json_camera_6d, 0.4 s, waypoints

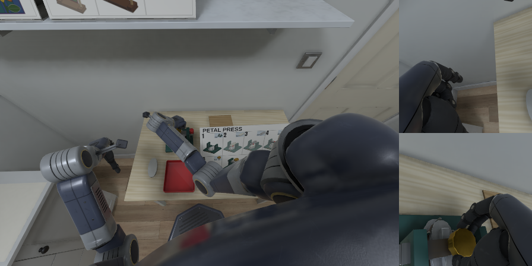R -127 -18 807, 1 55 84, 50 -73 47, 33, tips 12 22 124, 25 69 125, 6 71 125, -10 41 57, -22 41 51. L -325 91 545, 0 55 84, 46 74 -49, 72, tips 15 12 123, 16 -106 124, 6 -43 74, -10 -40 66, -21 -39 60. Base. Head -27 57. Camera 787, 0 -55 -84
{"right": {"position": [-0.127, -0.018, 0.807], "rotation": [-0.867, -0.415, 0.278, 0.499, -0.727, 0.472], "gripper": 0.033, "thumb": [0.012, 0.022, 0.124], "index": [0.025, 0.069, 0.125], "middle": [0.006, 0.071, 0.125], "ring": [-0.010, 0.041, 0.057], "little": [-0.022, 0.041, 0.051]}, "left": {"position": [-0.325, 0.091, 0.545], "rotation": [0.890, -0.380, 0.250, 0.455, 0.744, -0.489], "gripper": 0.072, "thumb": [0.015, 0.012, 0.123], "index": [0.016, -0.106, 0.124], "middle": [0.006, -0.043, 0.074], "ring": [-0.010, -0.040, 0.066], "little": [-0.021, -0.039, 0.060]}, "base": [0.000, 0.000, 0.000], "head": [-0.472, 0.989]}

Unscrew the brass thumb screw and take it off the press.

{"right": {"position": [-0.125, -0.017, 0.807], "rotation": [-0.873, -0.405, 0.273, 0.488, -0.731, 0.477], "gripper": 0.019, "thumb": [0.015, 0.052, 0.114], "index": [0.022, 0.054, 0.121], "middle": [0.006, 0.055, 0.119], "ring": [-0.010, 0.043, 0.056], "little": [-0.021, 0.042, 0.051]}, "left": {"position": [-0.324, 0.091, 0.545], "rotation": [0.890, -0.380, 0.251, 0.455, 0.745, -0.488], "gripper": 0.071, "thumb": [0.015, 0.012, 0.123], "index": [0.016, -0.106, 0.124], "middle": [0.006, -0.043, 0.074], "ring": [-0.010, -0.040, 0.066], "little": [-0.021, -0.039, 0.060]}, "base": [0.000, 0.000, 0.000], "head": [-0.468, 0.982]}
